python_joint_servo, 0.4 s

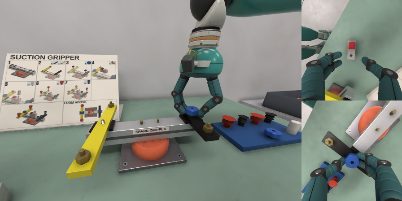R joints 79 77 -67 124 93 -85 36, 372 -241 111, 0 1 -100, 88 48 0, 25, tips 0 -22 145, 12 20 146, -12 21 147. L joints 83 65 -69 121 -89 87 92, 381 179 102, 0 0 -100, 95 32 0, 48, tips 0 33 146, 12 -32 147, -12 -32 147. Torso joints 481. Base. Head -24 20. Camera 193 -38 227, 86 -38 -34, -41 -91 0
right.servo_j([1.386, 1.348, -1.171, 2.167, 1.631, -1.480, 0.634])
right.gripper.move(0.025)
right.move_thumb(0.000, -0.022, 0.145)
right.move_index(0.012, 0.020, 0.146)
right.move_middle(-0.012, 0.021, 0.147)
left.servo_j([1.448, 1.142, -1.210, 2.118, -1.560, 1.516, 1.610])
left.gripper.move(0.048)
left.move_thumb(0.000, 0.033, 0.146)
left.move_index(0.012, -0.032, 0.147)
left.move_middle(-0.012, -0.032, 0.147)
torso.move(0.481)
base.move(0.000, 0.000, 0.000)
head.move(-0.421, 0.350)

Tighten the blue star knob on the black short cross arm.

right.servo_j([1.387, 1.347, -1.170, 2.162, 1.633, -1.483, 0.698])
right.gripper.move(0.011)
right.move_thumb(0.000, 0.002, 0.134)
right.move_index(0.012, 0.003, 0.139)
right.move_middle(-0.012, 0.001, 0.139)
left.servo_j([1.447, 1.141, -1.211, 2.117, -1.560, 1.516, 1.609])
